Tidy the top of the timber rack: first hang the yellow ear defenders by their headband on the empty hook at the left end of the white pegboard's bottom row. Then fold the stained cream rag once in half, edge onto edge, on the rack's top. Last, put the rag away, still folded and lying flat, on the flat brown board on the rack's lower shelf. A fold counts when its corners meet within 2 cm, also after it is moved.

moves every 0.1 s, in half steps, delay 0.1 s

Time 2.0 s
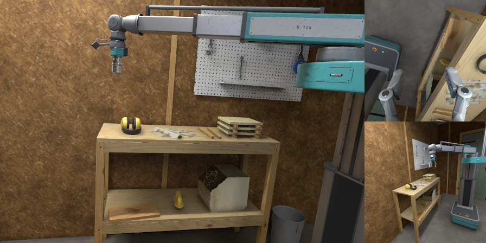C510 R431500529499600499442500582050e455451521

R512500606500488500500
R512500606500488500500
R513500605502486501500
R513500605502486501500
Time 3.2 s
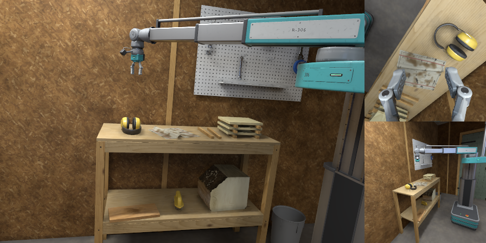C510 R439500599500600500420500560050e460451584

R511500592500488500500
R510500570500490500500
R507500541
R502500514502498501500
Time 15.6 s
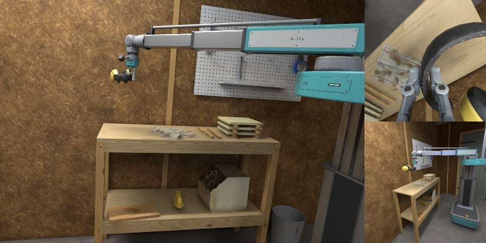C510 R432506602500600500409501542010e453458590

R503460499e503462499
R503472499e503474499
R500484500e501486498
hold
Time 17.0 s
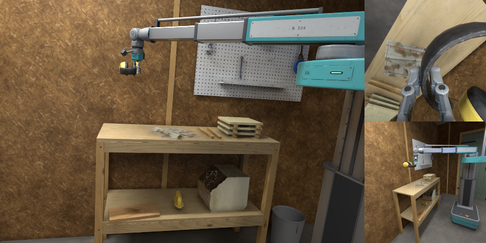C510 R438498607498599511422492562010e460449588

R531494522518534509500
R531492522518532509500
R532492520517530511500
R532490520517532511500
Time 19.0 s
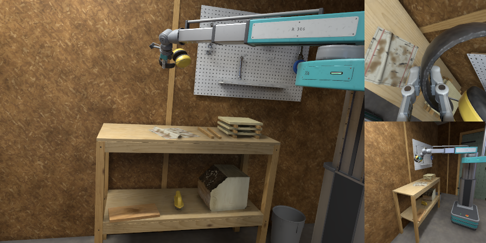C510 R475485632493573568541440568011e498450583

R536476522516522526500
R538476523515522523500
R537476525515520525500
R537476525515520528500
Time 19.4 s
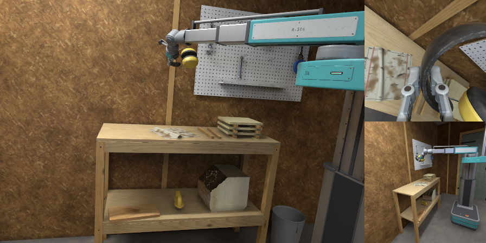C510 R483481637492563577564444553011e506450583

R540474524515520528500
R540474524515518528500
R537474525515516528500
R537474525515516529500
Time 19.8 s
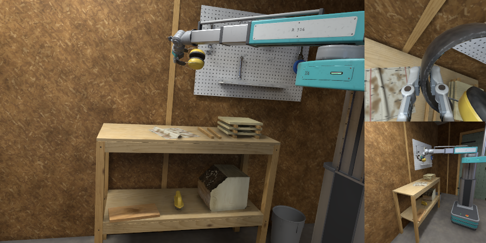C510 R491476642491553584582456536010e514450585

R540474524515516529500
R541474525515514529500
R541474525514512531500
R540474527514512531500
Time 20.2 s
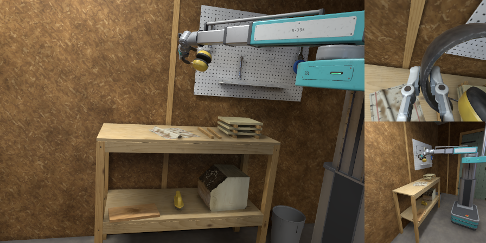C510 R500470648490542590594474522010e522450587

R540474527514512531500
R542474527514510531500
R545474526513508533500
R543476526513508533500
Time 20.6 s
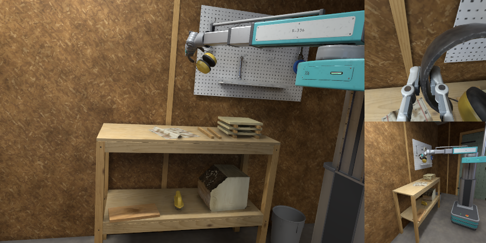C510 R509464654489530595599497512010e531450590

R544476528511508532500
R544476528510506534500
R546474529510504534500
R547476527510502534500
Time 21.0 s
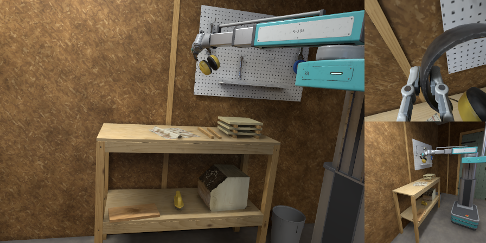C510 R519459661488519597597523508010e540450594

R548478530507502535500
R549478531507502535500
R549480531507500535500
R551482532505498536500
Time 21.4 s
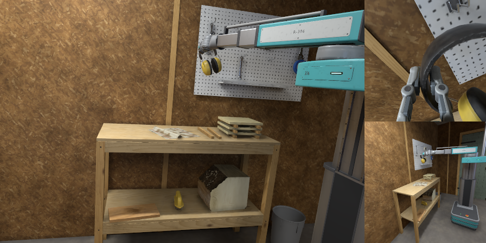C510 R529454667485509598587548509010e551450599

R549482535505498536500
R548484548503498535500
R541488562501498534500
R521492570500498522500
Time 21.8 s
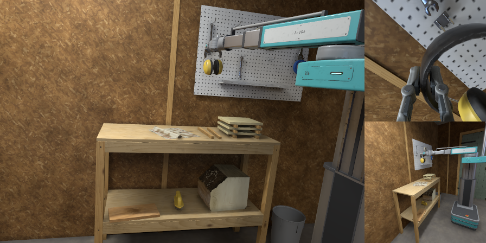C510 R540451676482502598571570512010e561450607

R502496568500500509500
R492498552
R491498531500502500500
R497498512
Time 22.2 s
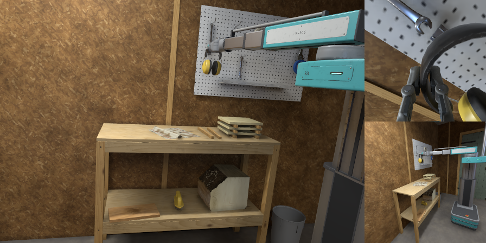C510 R542450690481500598563577512010e563450620

R499500502
hold
R500498500501500498500
hold
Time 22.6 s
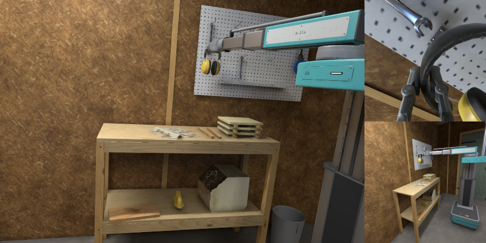C510 R541450692482500598562577512010e562450622

hold
R498500508498500499500
R496500518
R493500532
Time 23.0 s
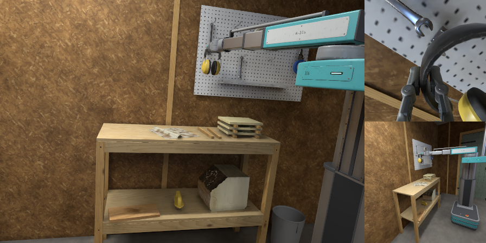C510 R541450693482500598563577512010e562450623

R491500540
R490500544498500499500
R490502542
R492506534495500497500
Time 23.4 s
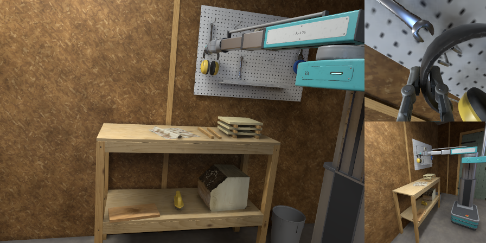C510 R539450701482500598563577512010e560450631

R495512524492502498500
R499518515490502497500
R500520509488500497500
R500518504490500497500
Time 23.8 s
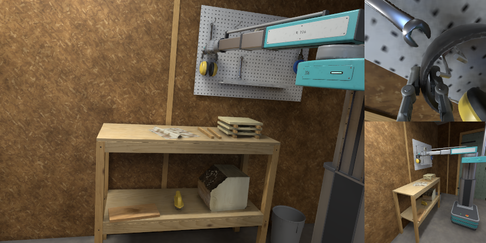C510 R538453707483506598564576507010e558450637

R499512502492500498500
hold
hold
hold
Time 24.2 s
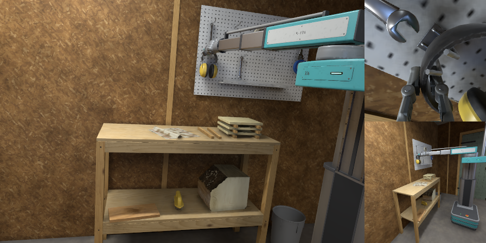C510 R538456708482512598565576503010e558450638

R500500500498498499500
R500504500497500501516
R500502500497500501500
hold
